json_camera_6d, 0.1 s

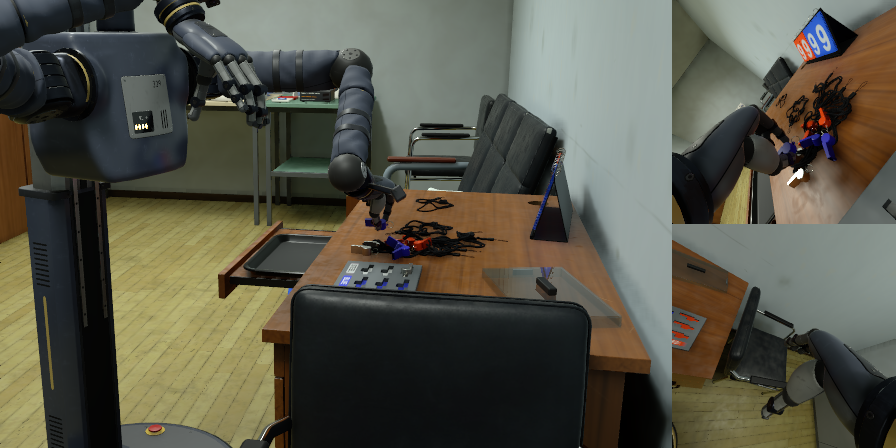R -156 -156 1104, -1 97 24, 89 12 -45, 96, tips 15 -12 123, 21 106 124, 4 106 125, -13 107 122, -28 104 102. L 99 -8 1653, 5 75 66, -52 59 -62, 7, tips 15 -31 125, 15 -61 126, 7 -44 68, -10 -41 60, -21 -40 55. Base. Camera 1234, 1 -97 -24
{"right": {"position": [-0.156, -0.156, 1.104], "rotation": [0.463, -0.211, 0.861, 0.886, 0.119, -0.448], "gripper": 0.096, "thumb": [0.015, -0.012, 0.123], "index": [0.021, 0.106, 0.124], "middle": [0.004, 0.106, 0.125], "ring": [-0.013, 0.107, 0.122], "little": [-0.028, 0.104, 0.102]}, "left": {"position": [0.099, -0.008, 1.653], "rotation": [0.852, 0.313, -0.420, -0.521, 0.588, -0.618], "gripper": 0.007, "thumb": [0.015, -0.031, 0.125], "index": [0.015, -0.061, 0.126], "middle": [0.007, -0.044, 0.068], "ring": [-0.010, -0.041, 0.060], "little": [-0.021, -0.040, 0.055]}, "base": [0.000, 0.000, 0.000]}

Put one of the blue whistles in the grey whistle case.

{"right": {"position": [-0.156, -0.156, 1.104], "rotation": [0.463, -0.211, 0.861, 0.886, 0.119, -0.448], "gripper": 0.096, "thumb": [0.015, -0.012, 0.123], "index": [0.021, 0.106, 0.124], "middle": [0.004, 0.106, 0.125], "ring": [-0.013, 0.107, 0.122], "little": [-0.028, 0.104, 0.102]}, "left": {"position": [0.101, -0.006, 1.641], "rotation": [0.800, 0.348, -0.489, -0.596, 0.553, -0.583], "gripper": 0.000, "thumb": [0.015, -0.037, 0.123], "index": [0.016, -0.056, 0.125], "middle": [0.007, -0.044, 0.068], "ring": [-0.010, -0.041, 0.060], "little": [-0.021, -0.040, 0.055]}, "base": [0.000, 0.000, 0.000]}
